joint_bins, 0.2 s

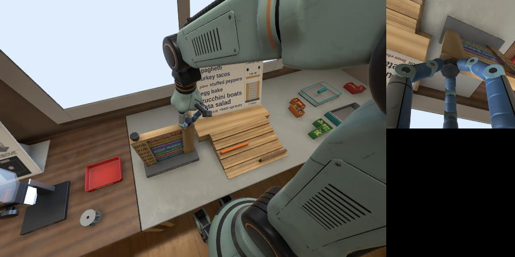R joints -9 -5 117 -2 59 -66, 347 53 274, 1 0 -100, 25 97 0, 23, tips 0 -20 146, 16 10 146, -16 9 145. Torso joints 255. Base. Camera 39 178 692, 52 -25 -82, -43 -90 0

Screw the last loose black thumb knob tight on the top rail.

129 128 128 129 129 206 14 128 128 128 128 128 128 128 128 128 128 128 128 128
